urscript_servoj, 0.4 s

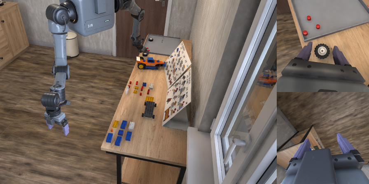R joints 2 8 34 99 18 -106 18, 359 -524 984, 0 0 -100, -94 -34 0, 94. L joints -35 59 -67 51 20 -32 -7, -152 764 803, -3 71 -71, 100 4 0, 69. Torso joints 614. Base. Camera 1189 -840 1885, -52 59 -61, 73 69 5
servoj([0.0392, 0.1330, 0.5954, 1.7356, 0.3207, -1.8568, 0.3110]) # right
rq_move(0) # right
servoj([-0.6068, 1.0282, -1.1723, 0.8894, 0.3530, -0.5625, -0.1228]) # left
rq_move(68) # left
set_torso([0.614])
set_base([0.000, 0.000, 0.0000])

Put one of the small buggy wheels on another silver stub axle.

servoj([-0.5545, 0.9417, -1.1782, 0.7517, 0.3372, -0.5088, -0.1379]) # left
